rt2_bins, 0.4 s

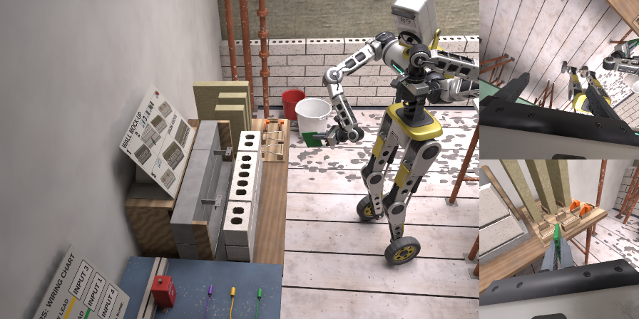R 433 -89 152, 63 -68 -38, -73 -68 0, 7. L 278 338 558, 0 0 -100, 0 -100 0, 110. Base. Camera 1099 1416 1470, -13 -74 -66, -97 25 -8

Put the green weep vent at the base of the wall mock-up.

0 128 128 128 128 128 128 244 128 128 128 128 128 128 0 131 128 175
